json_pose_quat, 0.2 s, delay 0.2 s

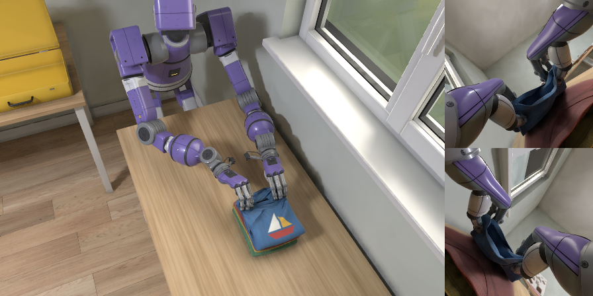R 760 -1 906, 82 1 -58, 56 25 79, 6, tips 16 37 124, 21 58 126, 4 57 126, -13 50 122. L 767 113 906, 81 -10 -58, -53 30 -79, 5, tips 17 -37 124, 22 -58 126, 4 -56 126, -13 -50 122. Base. Camera 1299 -387 2013, -56 29 -77, 42 91 3
{"right": {"position": [0.760, -0.001, 0.906], "rotation": [0.361, 0.542, 0.703, 0.286], "gripper": 0.006, "thumb": [0.016, 0.037, 0.124], "index": [0.021, 0.058, 0.126], "middle": [0.004, 0.057, 0.126], "ring": [-0.013, 0.050, 0.122]}, "left": {"position": [0.767, 0.113, 0.906], "rotation": [0.342, -0.505, 0.732, -0.305], "gripper": 0.005, "thumb": [0.017, -0.037, 0.124], "index": [0.022, -0.058, 0.126], "middle": [0.004, -0.056, 0.126], "ring": [-0.013, -0.050, 0.122]}, "base": [0.000, 0.000, 0.000]}

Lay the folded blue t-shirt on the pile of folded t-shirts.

{"right": {"position": [0.753, 0.000, 0.905], "rotation": [0.363, 0.548, 0.699, 0.283], "gripper": 0.001, "thumb": [0.016, 0.047, 0.121], "index": [0.020, 0.049, 0.123], "middle": [0.004, 0.053, 0.124]}, "left": {"position": [0.760, 0.113, 0.905], "rotation": [0.340, -0.500, 0.735, -0.307], "gripper": 0.000, "thumb": [0.016, -0.049, 0.121], "index": [0.021, -0.047, 0.123], "middle": [0.005, -0.051, 0.124], "ring": [-0.012, -0.050, 0.122]}}
